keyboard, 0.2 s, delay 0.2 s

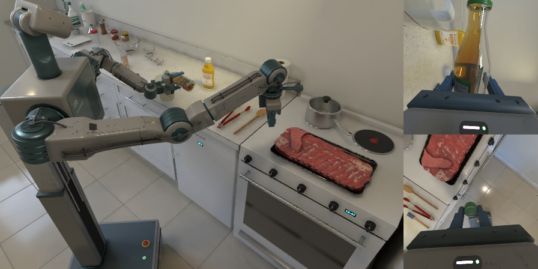R 244 627 839, 11 99 9, -4 9 -99, 30. L -134 762 1432, 79 0 62, 2 -100 -2, 65. Camera 1854, -2 64 77, 100 3 0

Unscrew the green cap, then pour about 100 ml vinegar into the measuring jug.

R> x30 L> r1 w1 l1 x10
